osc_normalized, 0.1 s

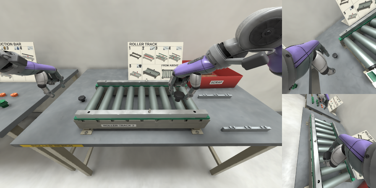R 467 -138 992, 0 0 -100, 55 83 0, 21, tips 15 22 124, 15 70 125, 6 44 63, -10 42 56. L 527 358 968, 0 0 -100, -100 -1 0, 33, tips 15 -13 124, 15 -80 126, 6 -43 74, -10 -40 66. Base. Head 0 39. Camera 202 0 1205, 78 0 -63, 0 -100 0

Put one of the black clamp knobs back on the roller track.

[-0.015, 0.070, 0.001, 0.002, -0.002, 0.056, 0.89, 0.000, 0.000, 0.000, 0.000, 0.000, 0.000, 0.000, 0.000, 0.000, 0.000, 0.000, 0.000, 0.000, 0.000, 0.000, 0.000, 0.000, 0.000, 0.30, 0.000, 0.000, 0.000, 0.000, 0.000, 0.000, 0.000, 0.000, 0.000, 0.000, 0.000, 0.000, 0.000, 0.000, 0.000, 0.000, 0.000]
